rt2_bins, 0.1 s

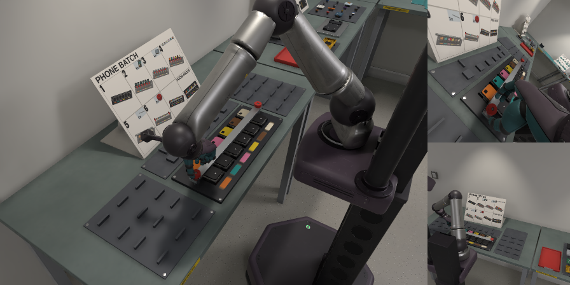R 384 296 65, -1 -1 -100, 22 -97 1, 43, tips 15 18 125, 23 76 125, 6 76 125, -10 40 66, -21 39 60. Camera 5 819 737, 39 -64 -67, -85 -52 0

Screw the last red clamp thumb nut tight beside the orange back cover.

0 128 130 135 128 128 128 116 128 125 128 128 131 127 128 131 127 128 128 128 128 128 128
